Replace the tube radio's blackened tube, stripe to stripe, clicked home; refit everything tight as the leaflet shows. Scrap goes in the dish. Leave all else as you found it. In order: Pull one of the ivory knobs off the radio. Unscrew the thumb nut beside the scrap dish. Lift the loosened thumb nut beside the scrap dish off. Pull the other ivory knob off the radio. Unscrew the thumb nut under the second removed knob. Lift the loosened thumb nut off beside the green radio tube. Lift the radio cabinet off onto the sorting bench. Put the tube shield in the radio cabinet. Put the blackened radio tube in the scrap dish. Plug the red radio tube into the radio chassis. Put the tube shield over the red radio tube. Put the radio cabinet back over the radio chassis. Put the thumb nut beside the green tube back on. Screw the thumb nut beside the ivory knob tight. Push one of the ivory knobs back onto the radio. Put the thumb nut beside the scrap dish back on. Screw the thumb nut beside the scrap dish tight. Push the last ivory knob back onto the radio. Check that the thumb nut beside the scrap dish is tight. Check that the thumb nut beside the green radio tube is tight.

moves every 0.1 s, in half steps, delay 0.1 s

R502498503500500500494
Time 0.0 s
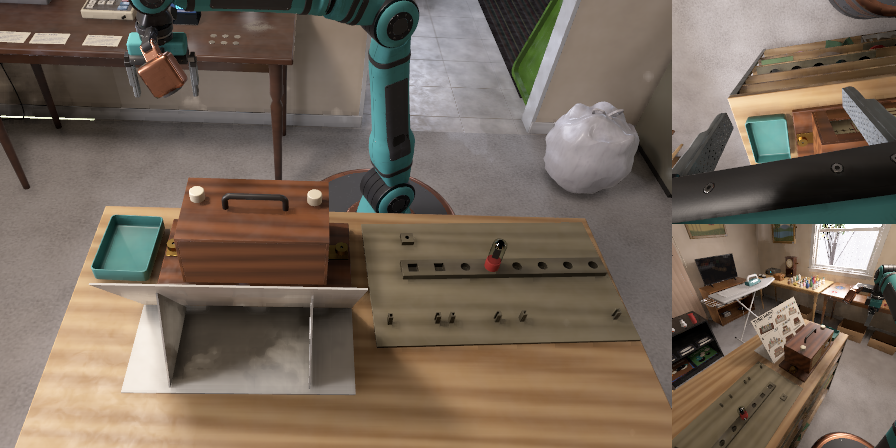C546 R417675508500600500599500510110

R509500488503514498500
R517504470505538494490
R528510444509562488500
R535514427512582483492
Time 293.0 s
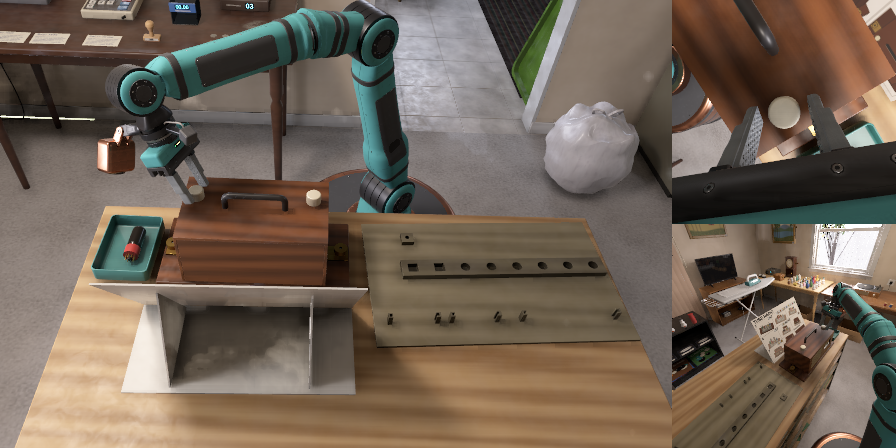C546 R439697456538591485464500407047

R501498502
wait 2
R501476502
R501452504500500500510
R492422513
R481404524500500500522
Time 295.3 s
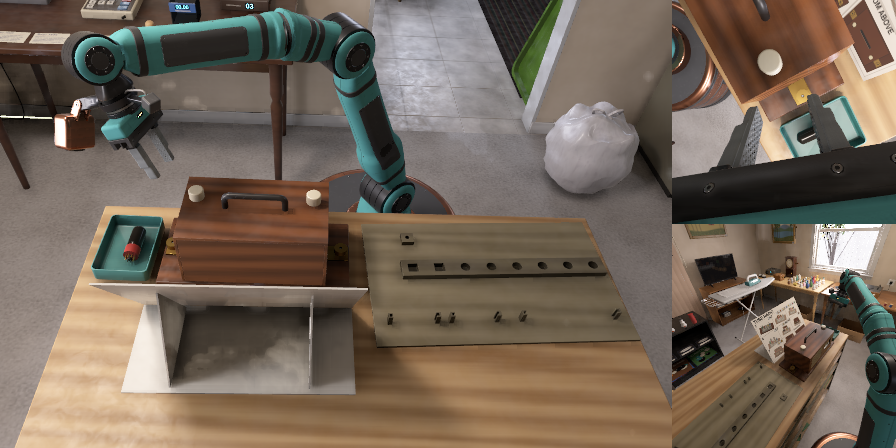C546 R423686457539591488474498404046

R506640481501470494500
R511642484501470494503
R513638488499472496495
R511620492500478497500
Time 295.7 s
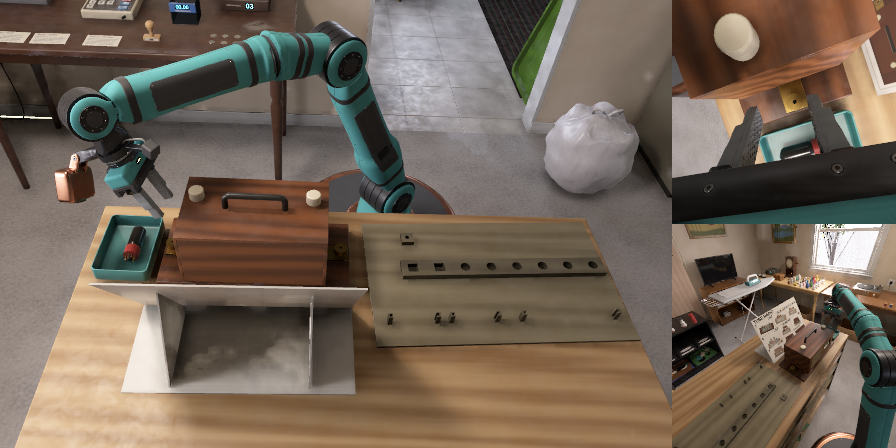C546 R422707452544590495489500401049

R508602494499486498497
R506580498
R503566500
R501544502
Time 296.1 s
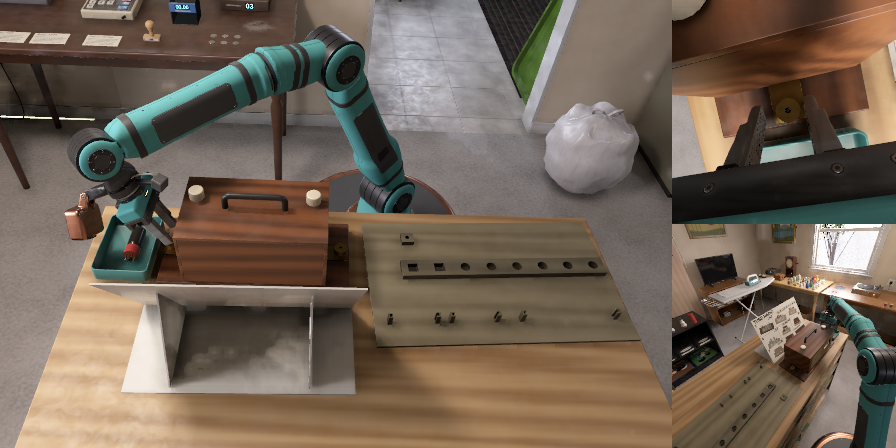C546 R424726451546589500499500400038

hold
hold
hold
hold
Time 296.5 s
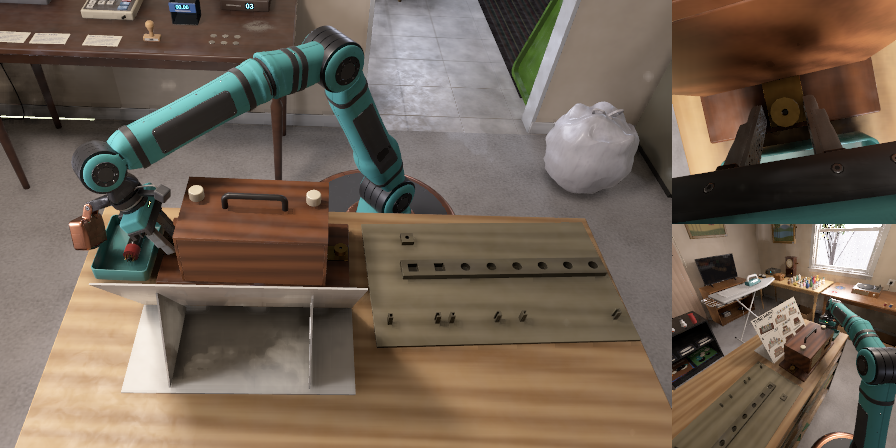C546 R424730451546589500499500400038

hold
hold
R503496500501498502481
hold
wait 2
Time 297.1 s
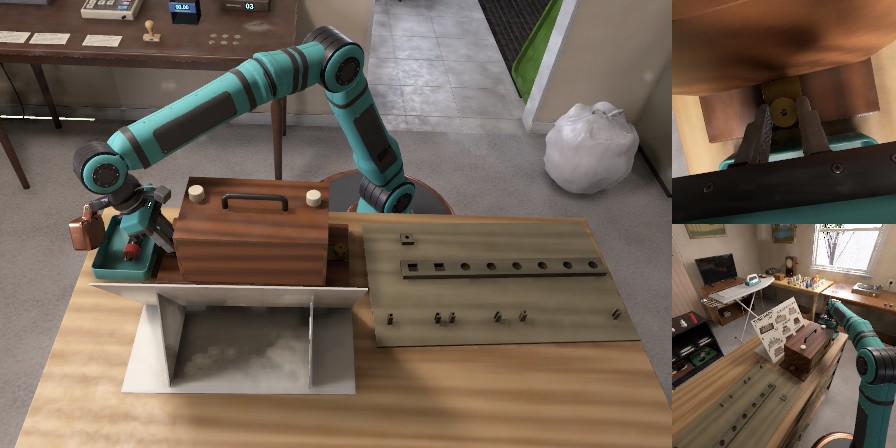C546 R424730451545589500500500400026

R502496503500504500500
R501496502500526500492
R501496502500552500500
R503496500500580500500
R500496500500600500500
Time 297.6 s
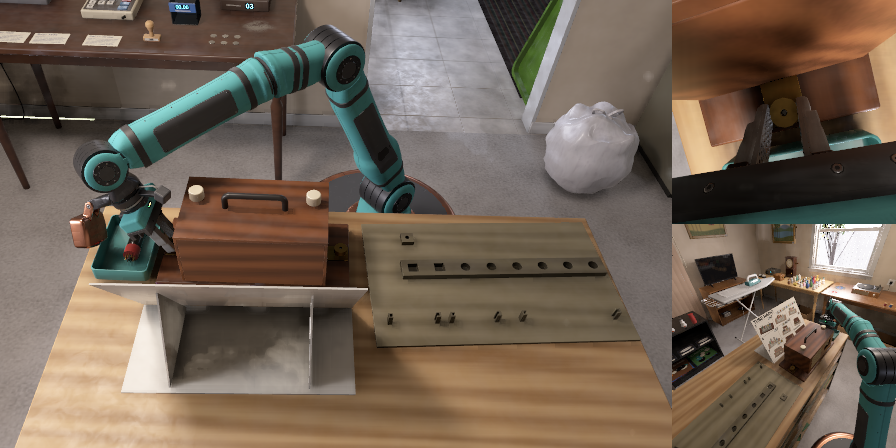C546 R424730450545589494487500401026

R500496500500602500500
R500496503500594500500
R500496503502570499500
R500494503502546499500
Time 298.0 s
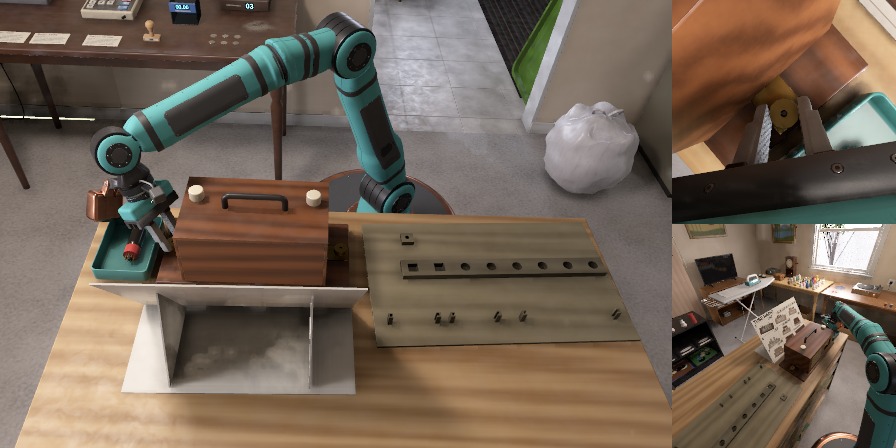C546 R424730450536589473441499419027

R500494503502524499500
R501494504501512502514
R502494503501504502512
hold
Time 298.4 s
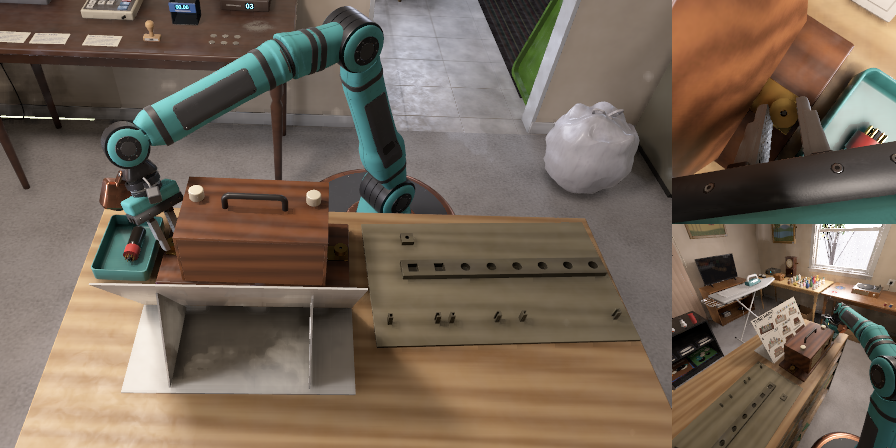C546 R423730450532589468429500429039

R501496502500500500500
R501498502
hold
hold
R501472502
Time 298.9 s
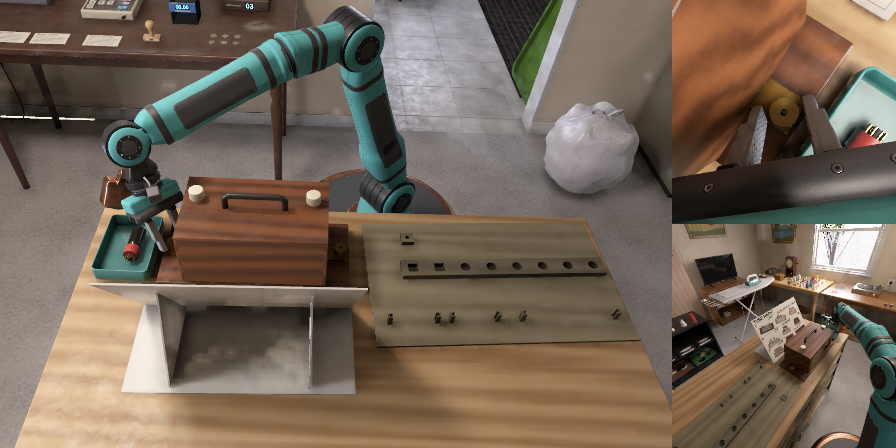C546 R423730450532589468429500429038

R501448502500496500500
R500430503501472504500
R498428504502446506500
R496430505504424509500
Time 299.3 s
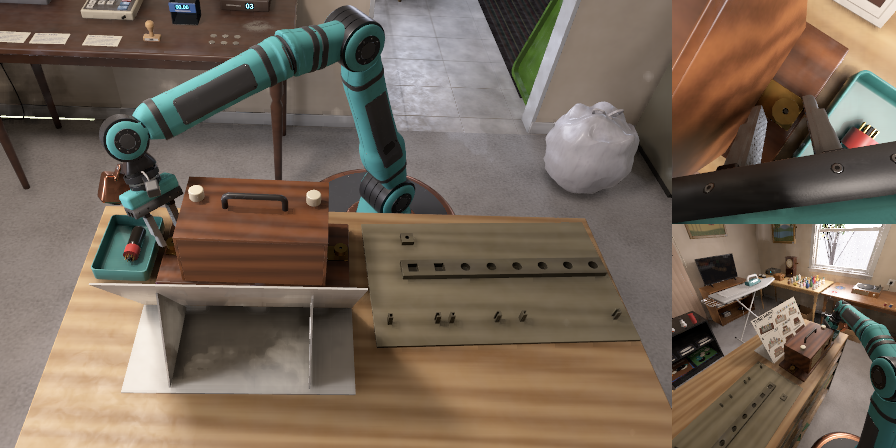C546 R423723450533590470433500425038

R495426506506412511500
R494408512504404515500
R492388516502398516500
R493370520500394520500
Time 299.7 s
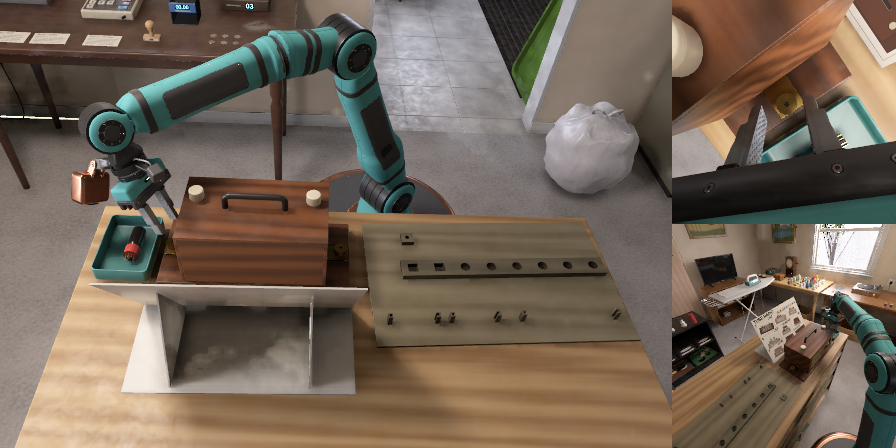C546 R422712451536592488473499404038

R493364520498392521500
R506370521498392524500
R526384521493392525500
R564408522491392522500
